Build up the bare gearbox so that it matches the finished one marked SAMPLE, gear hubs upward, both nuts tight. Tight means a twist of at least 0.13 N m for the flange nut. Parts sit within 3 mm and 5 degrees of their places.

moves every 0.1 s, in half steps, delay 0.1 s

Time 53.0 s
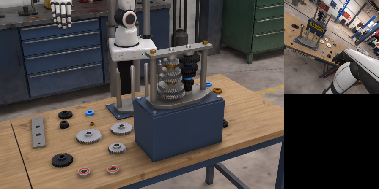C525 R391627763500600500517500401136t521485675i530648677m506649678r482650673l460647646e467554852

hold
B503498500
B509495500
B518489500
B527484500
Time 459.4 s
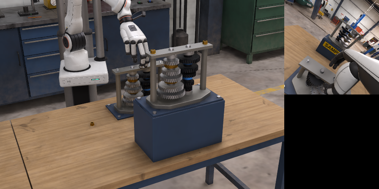C525 R491655678503600495544494410072t521520676i533613678m509613678r486558593l470556584e403578786

R499462499507500504500
R499478499506500502500
hold
hold
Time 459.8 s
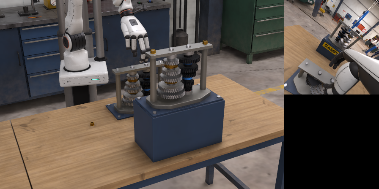C525 R491649678500600500544500410072t521520676i533613678m509613678r486558593l470556584e404578784

hold
R496496502
Rt500496501i499506501m500492497
Rt500485502i495518502m498474482
Rt500476501i493529500m499457457
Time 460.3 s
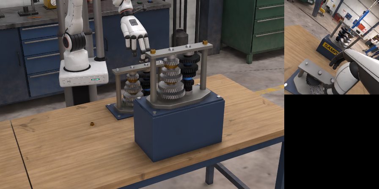C525 R491649678500600500544500410074t521517677i532617679m509606675r486558593l470556584e405578784

Rt501473498i492525497m501461441
Rt500480497i493515496m502480452
Rm501495476
Rm500499492
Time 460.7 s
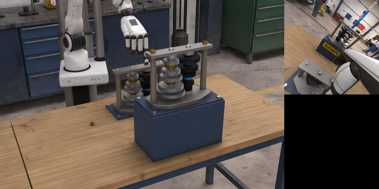C525 R491649678500600500544500410096t521486676i522645678m509562610r486558593l470556584e405578784

Rm500500497
hold
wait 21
R503496521t500508501i500496501
R507492541t500514502i500491502
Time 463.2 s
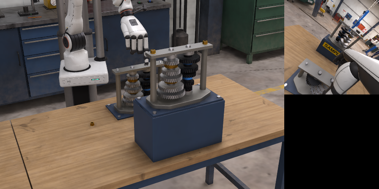C525 R491649678500600500544500410099t521484675i522647677m509562606r486558593l470556584e405578784

R512488559t500515501i500488501
R514488571t500512500i500493499
R519494581500502500500t500511500i500496498
R521504585500504500500t500512500i500494499
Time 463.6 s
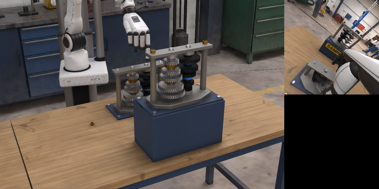C525 R494648689500600499544499410074t521501677i522632679m509562606r486558593l470556584e401577790

R518516585501504501500t500512500i500489500
R515526580501504501500t500510500i500488500
R515536577503506500500t500508498i499489500
R514546571503506500500t500509492i499489493
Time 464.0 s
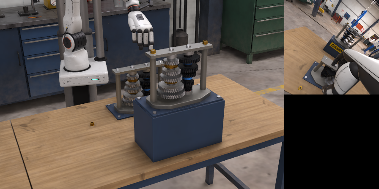C525 R498651708500600499541499409054t521516677i522621678m509562606r486558593l470556584e397576796

R515556564503506500500t500509486i500488487
R515564556501504501500i502488480
R511574539501504501500t501503491i503490486
R509580524501506499500t502507491i502490493
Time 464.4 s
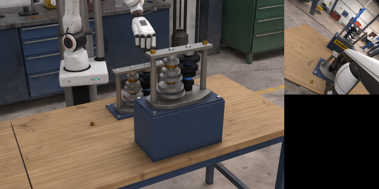C525 R502663722500600499536499407034t522528664i522603664m509562606r486558593l470556584e396576798

R508584509501504499500t502512493i500497499
R506586502501504499500t501507497
R505586497t500502500i501495498m500500498r500500499l500500499
R505582494500502500500t499495499i500497499m500501500r500499500l500500501
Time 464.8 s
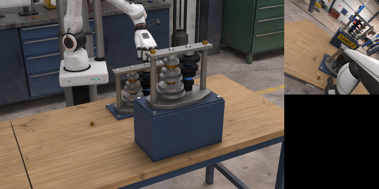C525 R504682725500600500533500405020t524538655i524596657m509562605r486558593l470556584e403577795

R505576491t500499499i500498500m500500501l500500501
R504570493t501503498i500499500m500500501
R504560493t501512497i501491497m500500497r500501497l500500497
R504548493t500503500i500499500m500500501r500501500l501500500
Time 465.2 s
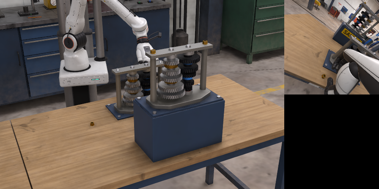C525 R506700724499600500532500405020t524536654i524594656m509562605r486557594l470556585e412579790

R502532494t500502500i500498500m500500501l501500500
R498522496t500497502i499504502r500500502l500500501
R499510499
R499502499
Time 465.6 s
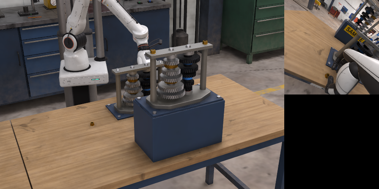C525 R506708722500600500532500405013t524541654i525591656m509561605r486558593l470556584e418581788

Ri500501500
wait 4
R500498500
hold
hold
hold
R496504499
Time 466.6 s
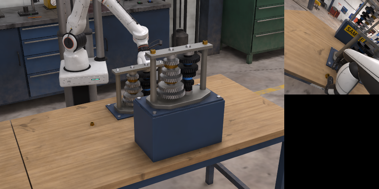C525 R507709722500600500532500405016t524540655i524593657m509562605r486557594l470556584e418581787

R493514499
R493522499
R497524500500500497500
R497524500
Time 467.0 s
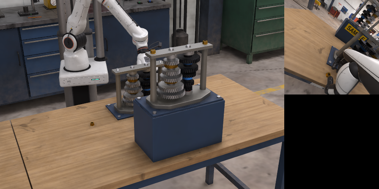C525 R506712722500600500532500405016t524540655i524593657m509562605r486557594l470556584e419582787

R497520500
R500516500
R499512501
R499508501
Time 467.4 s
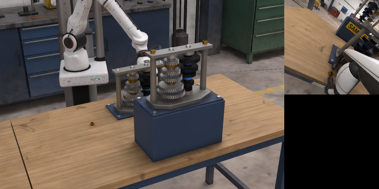C525 R506717722501600500532500405016t524540655i524593657m509562605r486557594l470556584e422583785

R497504500
R497502500
R497502500
hold
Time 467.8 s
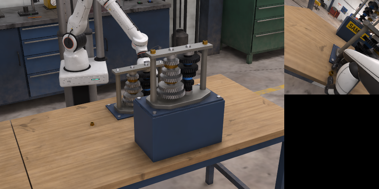C525 R506718722501600500532499405016t524540655i524593656m509562605r486557594l470556584e423583785

hold
R499500501
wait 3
R497502500
hold
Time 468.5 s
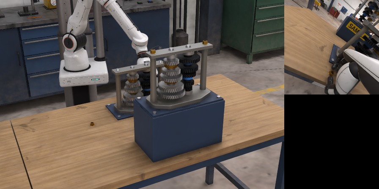C525 R506718722501600499532499405016t524540655i524593656m509562605r486557594l470556584e423583785

hold
Rt500506499i500495500
R497500500
hold
Rt500502500i500495500
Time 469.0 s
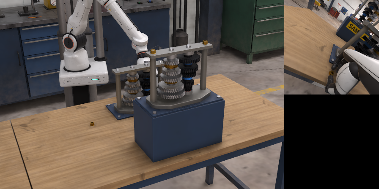C525 R506718722501600499532499405011t524544654i524591657m509561605r486557594l470556584e423583785

Ri500495500
Ri500495500
Rt500502500i500495500
Rt500503500i500495500
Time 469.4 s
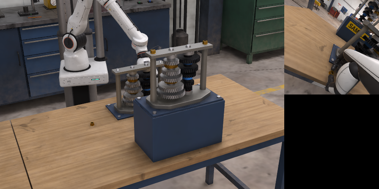C525 R506718722501600499532499405006t524546654i525585656m509561605r486557594l470556584e423583785

R499500501t500504500i500495500
Rt500500499i500499499
Rt501502498i501497498m500500497r500500497l501500497
Rm500500495r500500496l501501496
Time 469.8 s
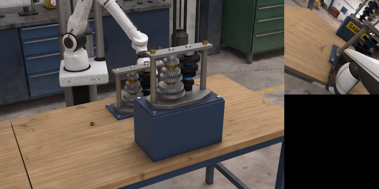C525 R506718722501600500532499405003t524547655i525583657m509561605r486557594l470556584e423583785

Rt501504499r500500496
Ri500497499m500500495r500500496l501501496
Rm500500496r500500496
Rm500500496r500501496l500501497
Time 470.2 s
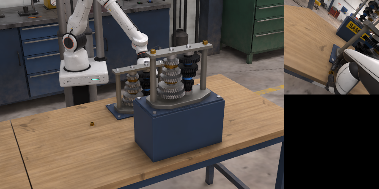C525 R506718722501600500532499405003t524548654i526582656m509562599r486557589l470557580e423583785

Rm500500496r500501496l500500497
Rm500501496l500501497
Rm500501497r499501497
R497496500
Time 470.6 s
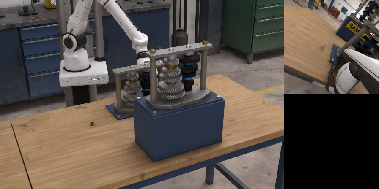C525 R506718722501600500532499405003t525548654i526582656m509562594r486558584l470557575e423583785

R497494500m500501499r499502498
R500488500
R500484500
R500480500
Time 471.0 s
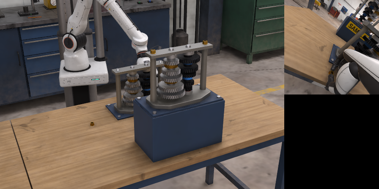C525 R506717722501600500532499405004t525548654i526582656m509563592r486560582l470558574e422583785

R497480500
R497484500
hold
hold
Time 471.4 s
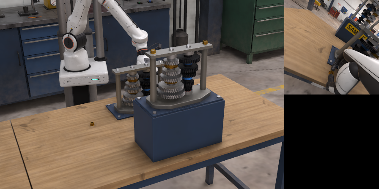C525 R506713722501600500532499405004t525548654i526582656m509563592r485560582l470558574e420582786

hold
R499478501
R499452499
R499430499
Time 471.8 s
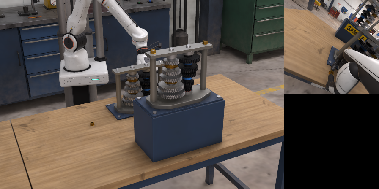C525 R506710722501600500532499405004t525548654i526582656m509563592r485560582l470558574e419582787

R499418499
R500410497
R501406496501498501500
R501404496501496501500
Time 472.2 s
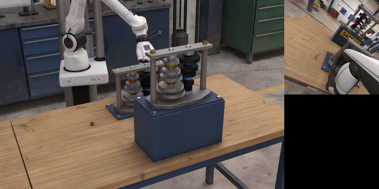C525 R506692721501600499532499405004t525548654i526582656m509563592r485560582l470558574e410579791

R501404496501490501500
R501416496501482501500
R501424496500476500500
R500434497500474500500
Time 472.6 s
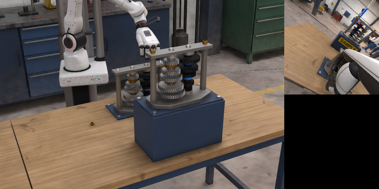C525 R507673720501600500541500409004t525548654i526582656m509563592r485560582l470558574e403577794

R500438497500474500500
R502444491500474500500
R505448483500472500500
R506458476503474500500
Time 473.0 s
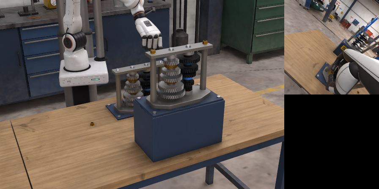C525 R508660719500600499559499419004t525548654i526582656m509563592r485560582l470558574e398576796

R508466467501474499500
R511476457500472500500
R512484450500474500500
R512492447501474499500
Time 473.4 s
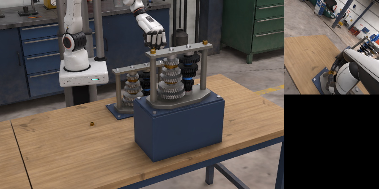C525 R511654711499600500574500433004t525548654i526582656m509563592r485560582l470558574e401577793

R512496444500474497500
R515500438500476497500
R517504435500478500500
R515514444500486500500
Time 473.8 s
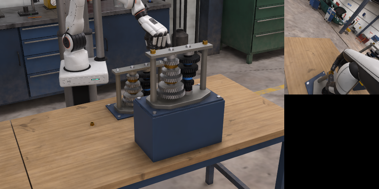C525 R514653697500600501586501449004t525548654i526582656m509563592r485560582l470558574e408579783

R510520455
R504522474
R499518489
R499510499
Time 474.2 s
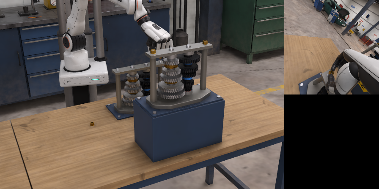C525 R517658689499600501588501453004t525548654i526582656m509563592r485560582l470558574e415583775

hold
R497498503499500499500
hold
hold
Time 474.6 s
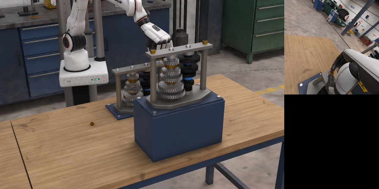C525 R517659689500600500588500453004t525548654i526582656m509563592r485560582l470558574e415583775

R496500502499500499500
R495504503
R495506503500500497500
R497506503
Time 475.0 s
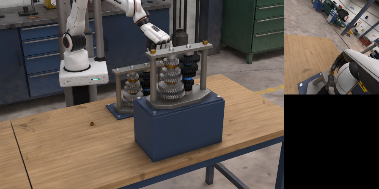C525 R516660689501600500588499453004t525548654i526582656m509563592r485560582l470558574e414583775

R497504503
R499502501
hold
R497500500
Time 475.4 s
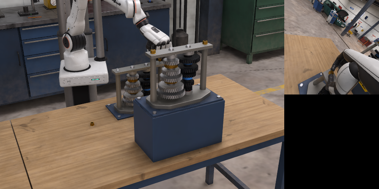C525 R516661689501600500588499453004t525548654i526582656m509563592r485560582l470558574e414583775

hold
R497500503
R497500503
R497500503
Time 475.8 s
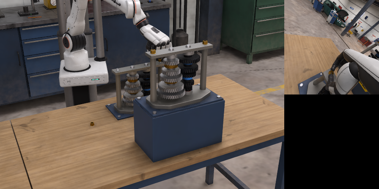C525 R516661689501600500588499453004t525548654i526583656m509563592r485560582l470558574e414583775

R499502501
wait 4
Rt500501499i500499499m500500502r500500501l500500501
Rt500496500i500504500m500500503r500499503l500499503
Rt498495500i501505500m500500504r500499504
Rt494497500i506503500m500500504l501499503
Rt489502500i511498500m500500503r500500503l501500502
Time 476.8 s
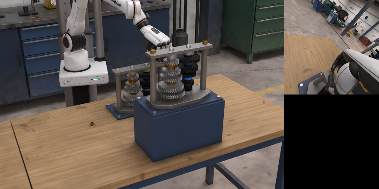C525 R516662689501600500588499453009t524545654i526586656m509563595r486559585l469557577e414583775

R496496502t487506500i512494500m500500503l501500502
Rt491507500i507494500r500500502l501500502
Rt498506500i502494500m500500502
Rt503506499i497494499r500500501l500500501
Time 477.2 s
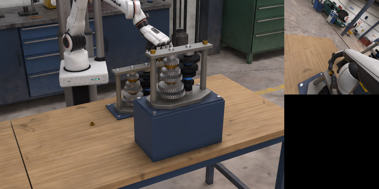C525 R516662689501600500588499453002t510549654i539581656m509563599r486559588l470557580e414583775

Rt505507499i495493498m500500501r500500501l500500501
Rt505504499i496496498m500500501
Rr500500501
Rt506502499i497498498m500500501l500500501
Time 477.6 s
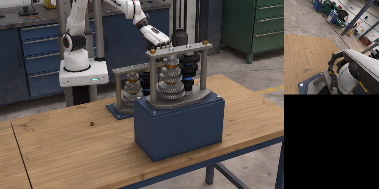C525 R516662689501600500588499453000t512553654i537577656m509563600r486559589l470557581e414583775

Rt507501499i496498498
Rt508501499i495498498
Rt508502498i495498498
Rt508502498i495497498
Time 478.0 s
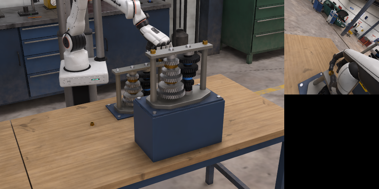C525 R516662689501600500588499453000t516551655i533580657m509563601r486559590l470557582e414583775

Rt507503498i495496498r500500501
Rt506504498m500500501
Rt503499499i498501499
Rt501496499i499504499
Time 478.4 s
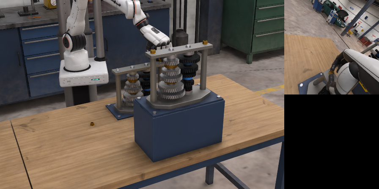C525 R516662689501600500588499453003t523548655i526582657m509563601r486559590l470557582e414583775

Rt500495500i500505500
Rt496497500i504503500
Rt490501500i509499500
R499498501t487505500i512495500
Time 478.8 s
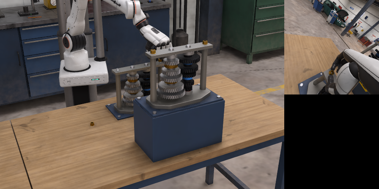C525 R516662689501600500588499453010t523544654i527587656m509563602r486559591l470557582e414583775

Rt489506500i510494500
Rt495506500i504494500
Rt501506499i498494499
Rt505507499i496493498
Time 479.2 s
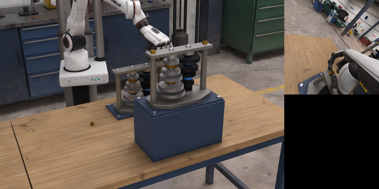C525 R516662689501600500588499453001t509550654i540581656m509563602r486559591l470557582e414583775

Rt506505499i496495498
Ri497497499
Rt505502499i496498499
Rt506501499
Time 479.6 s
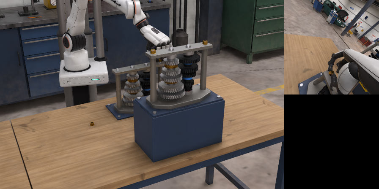C525 R516662689501600500588499453000t512553654i537577656m509563602r486559591l470557582e414583775

Rt507501498i495498498
Rt508502498i495498498
Rt508502498i494498498
Rt507503498i495497498
